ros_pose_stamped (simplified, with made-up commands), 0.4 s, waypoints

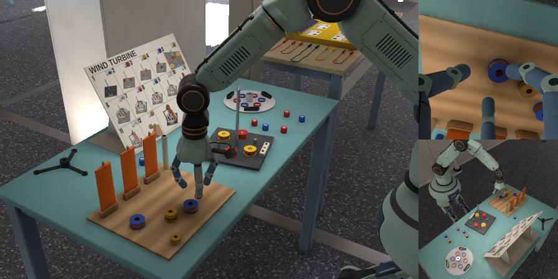R 466 234 72, 0 0 -100, 34 94 0, 50, tips 0 -33 147, 29 16 147, -28 16 147. Base. Camera -2 970 713, 44 -75 -50, -86 -50 0
pose: {position: {x: 0.4659, y: 0.2344, z: 0.0720}, orientation: {x: -0.175, y: -0.985, z: 0.002, w: 0.001}}
gripper: {position: 0.0496}
thumb: {thumb_x: 0.0000, thumb_y: -0.0329, thumb_z: 0.1466}
index: {index_x: 0.0285, index_y: 0.0163, index_z: 0.1469}
middle: {middle_x: -0.0283, middle_y: 0.0164, middle_z: 0.1468}
base: {forward: 0.0000, left: 0.0000, turn_left: 0.000}

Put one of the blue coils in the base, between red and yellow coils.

pose: {position: {x: 0.4716, y: 0.2554, z: 0.0494}, orientation: {x: -0.176, y: -0.984, z: -0.002, w: -0.001}}
thumb: {thumb_x: 0.0000, thumb_y: -0.0330, thumb_z: 0.1465}
index: {index_x: 0.0278, index_y: 0.0159, index_z: 0.1469}
middle: {middle_x: -0.0284, middle_y: 0.0163, middle_z: 0.1467}
